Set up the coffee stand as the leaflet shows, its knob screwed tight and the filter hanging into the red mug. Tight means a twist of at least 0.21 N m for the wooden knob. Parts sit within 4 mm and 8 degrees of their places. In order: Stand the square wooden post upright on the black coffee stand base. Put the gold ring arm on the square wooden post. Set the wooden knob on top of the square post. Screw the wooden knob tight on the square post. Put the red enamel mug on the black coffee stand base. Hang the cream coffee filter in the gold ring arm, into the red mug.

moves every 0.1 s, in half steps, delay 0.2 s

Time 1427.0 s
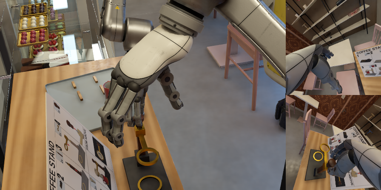C536 R483680471500600500473500404036t514525634i526577636m507577635r489543571e485583568 L491603374500600500583500556104t509510633i525388635m507387635r489387631e575600347

Rt501504500i500497500m500496500
Rt501505500i500493500m500495500
Rm500495500
Rt501504500i500495500m500495500
Rt500501500
Rt500506499i500496499m500498499
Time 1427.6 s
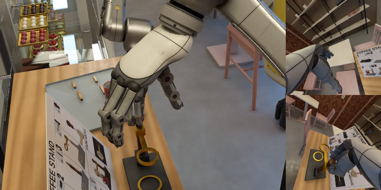C536 R483680471500600500473500404027t515529634i526571636m507572635r489543571e485583568 L491603375500600500583500556104t509510633i525388635m507387635r489387631e575600347

Rt501515496i499492497m500495497r500500497
Rt502521493i498489496m500492496
Rt501518494i498491497r500500497
Rt501518494i498490497m500492497r500500497
Rt501519494i499489497m499491497r500500497
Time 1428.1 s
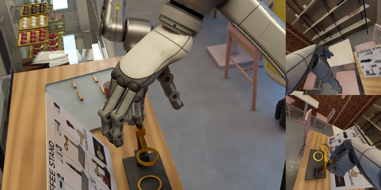C536 R483680471500600500473500404022t515531634i525569635m507569634r489543568e485583568 L491603375500600500583500556104t509510633i525388635m507387635r489387631e575600347

Rt501519494r500500497
Rt501519494r500501497
Rt501510498i499495499m500496499r500500499
Rt500501500i499500500m501500500r500500502
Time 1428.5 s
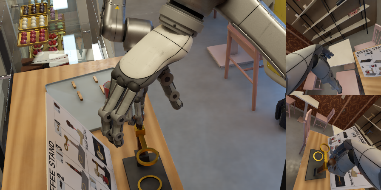C536 R483680471500600500473500404021t515531634i526568635m506569634r489544564e485583568 L491603374500600500583500556104t509510633i525388635m507387635r489387631e575600347

Rt500499500i499501500m501501500
Ri500501500m500501500
Rt500500499i500501500m500501500
Rt500500499i500501500m500502500
Rt499496500i500504500m500505500
hold
Ri500504500
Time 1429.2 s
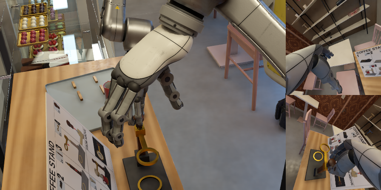C536 R483680471500600500473500404027t515528633i526571636m507572635r489544566e485583568 L491603374500600500583500556104t509510633i525388635m507387635r489387631e575600347

Rt500499500i500503500r500500502
Rm500501500r500500504
hold
Rr500500503
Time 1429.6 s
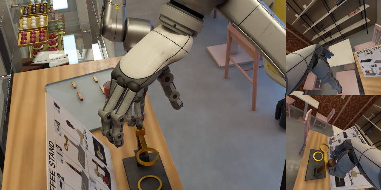C536 R483680471500600500473500404034t514525634i526575636m507575635r489543567e485583568 L491603374500600500583500556104t509510633i525388635m507387635r489387631e575600347

hold
Rt500502501i500496500m500497501
Rt500503501i500494500m500496501
Rt501504501i500494500m500495500
Rt501505500i500496500m500495500
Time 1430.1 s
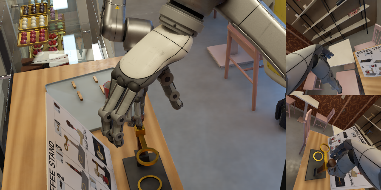C536 R483680471500600500473500404033t515526634i526574636m507575636r489543571e485583568 L491603374500600500583500556104t509510633i525388635m507387635r489387631e575600347

Rt500503499m500497499
Rt501510497i499495498m500495498r500500498
Rt501517495i498491497m500492496r500500497
Rt501518495r500500497
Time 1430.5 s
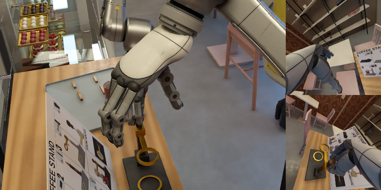C536 R483680471500600500473500404023t515530634i526569635m507570635r489543570e485583568 L491603375500600500583500556104t509510633i525388635m507387635r489387631e575600347

Rt501518495i499491498m500492497r500500497
Rt501519494i499490497r500500497
Rt501518494r500500497
Rt501517495i498491497r500500497
Rt501516496i498492498r500501497
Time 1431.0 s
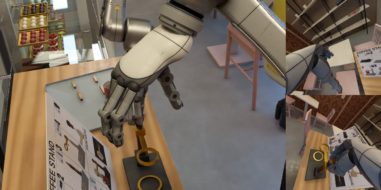C536 R483680471500600500473500404022t515531634i526568635m507569635r489544566e485583568 L491603375500600500583500556104t509510633i525388635m507387635r489387631e575600347

Rt500508498i499496499m500496499r500500499
Rt500501500i501500500m500501500r500500502
Rt500500499
Rt500500499i500501500m500501500
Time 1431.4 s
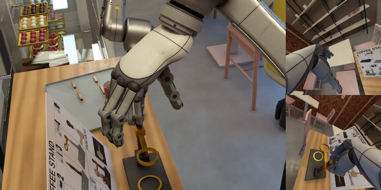C536 R483680471500600500473500404023t515530634i526569635m507570635r489544563e485583568 L491603374500600500583500556104t509510633i525388635m507387635r489387631e575600347

Rt500500499m500501500
Rt500499500i500502500m500501500
Rt499496501i500505500m500505500
Rt499495501i500506500m500505500r500500503
Rr500500504
